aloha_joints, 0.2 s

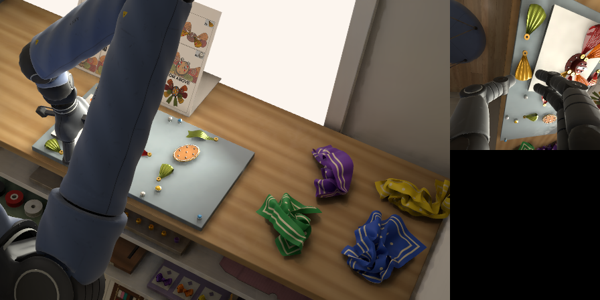R joints 139 1 -125 131 -47 11 -158, 542 51 70, 22 -9 -97, 97 16 21, 36, tips 0 -30 176, 15 29 179, -15 29 178. Torso joints 554. Camera -436 -730 1416, 63 27 -73, 47 -88 8
[2.426, 0.017, -2.181, 2.285, -0.820, 0.192, -2.757, 0.24, 0.000, -0.030, 0.176, 0.015, 0.029, 0.179, -0.015, 0.029, 0.178, 0.554]

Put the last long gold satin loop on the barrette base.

[2.424, 0.026, -2.179, 2.309, -0.811, 0.159, -2.782, 0.24, 0.000, -0.030, 0.176, 0.015, 0.029, 0.178, -0.015, 0.029, 0.179, 0.554]
